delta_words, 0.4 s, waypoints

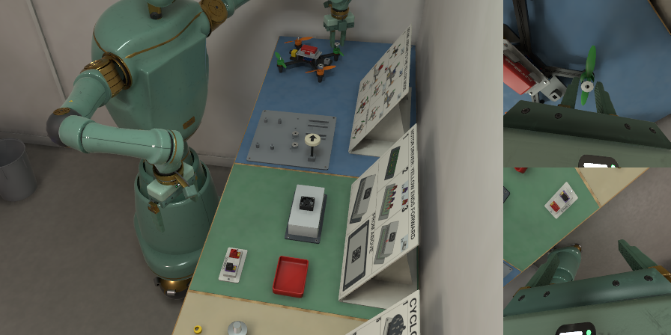R -224 939 857, 0 100 0, -60 0 -80, 110. L 295 1075 1864, 0 100 0, 97 0 23, 30. Base. Camera 2006, -3 68 73, 100 4 0

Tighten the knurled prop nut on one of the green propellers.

R right 0 L right 0 ccw 6 B500500500
